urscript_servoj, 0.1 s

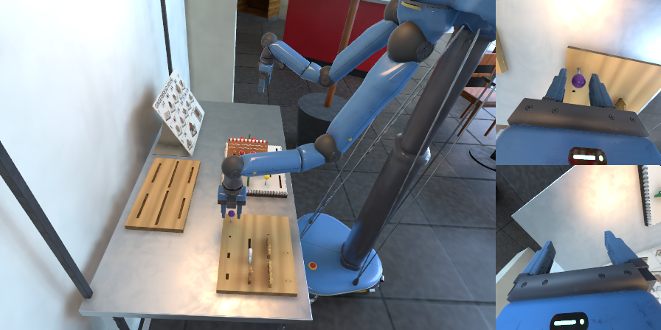R joints 4 28 88 0 -115 -4, 584 -255 239, 0 0 -100, 0 100 0, 94. L joints 33 18 72 0 -90 76, 469 470 71, 0 0 -100, -94 -33 0, 44. Torso joints 840. Base. Camera 243 1095 872, 21 -73 -65, -94 -33 7
servoj([0.0781, 0.4840, 1.5278, -0.0001, -2.0092, -0.0782]) # right
rq_move(0) # right
servoj([0.5769, 0.3156, 1.2553, -0.0050, -1.5731, 1.3283]) # left
rq_move(137) # left
set_torso([0.840])
set_base([0.000, 0.000, 0.0000])

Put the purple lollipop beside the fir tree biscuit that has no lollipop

rq_move(245) # left
set_base([0.000, 0.000, 0.0004])
